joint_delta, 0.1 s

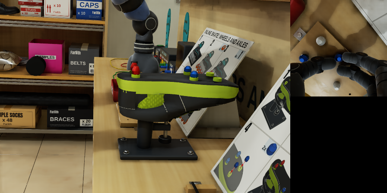R joints 145 -1 -129 109 -36 40 -112, 625 141 20, 1 -1 -100, 67 -74 2, 5, tips 0 -16 159, 15 16 160, -15 7 158. Torso joints 325. Base. Camera 473 -968 359, 14 96 -26, 99 -13 7

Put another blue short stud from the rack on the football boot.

R501500500499500502499495t500504498i500495498m500500500 B500500500
